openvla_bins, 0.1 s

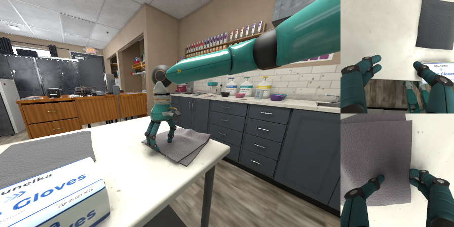R -29 108 425, -1 97 23, -71 15 -69, 55, tips 0 -37 146, 12 35 147, -12 35 147. L -474 -36 8, -19 87 45, 76 -16 63, 70, tips 0 44 146, 12 -42 147, -12 -43 147. Head -40 14. Camera 1083, 0 -97 -25

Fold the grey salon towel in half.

129 128 128 128 128 128 93 128 129 128 128 127 128 128 127 128 128 128 128 128 128 128 141 128 128 128 128 128 128 128 128 128 128 128
